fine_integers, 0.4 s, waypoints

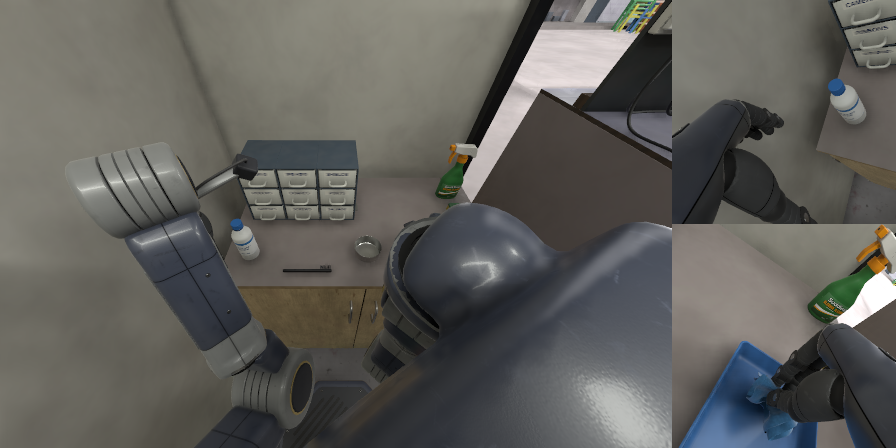R 192 -568 60, 8 -14 -99, 49 -86 16, 0, tips 17 38 126, 20 55 127, 4 50 127, -13 47 121, -28 49 109. L 424 -61 281, 0 0 -100, -100 0 0, 96, tips 15 12 123, 21 -106 124, 4 -106 125, -13 -107 122, -28 -104 102. Head -45 48. Camera 88 -57 612, 47 -47 -75, -71 -71 0
19187,-56771,6022,28869,7692,674,0,1654,3827,12566,2044,5456,12664,422,5046,12687,-1276,4687,12119,-2763,4852,10941,42382,-6105,28128,22218,-22205,-55,9600,1503,1198,12309,2111,-10566,12424,401,-10619,12530,-1255,-10690,12154,-2815,-10436,10223,-7840,8389

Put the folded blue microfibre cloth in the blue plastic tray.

17683,-54204,3666,29429,7862,164,0,1698,5791,11875,1983,4293,12249,401,4340,12271,-1273,4670,12110,-2755,4848,10941,42367,-6149,28141,22217,-22211,-30,9600,1503,1198,12309,2111,-10566,12424,401,-10619,12530,-1255,-10690,12154,-2815,-10436,10223,-7842,8389
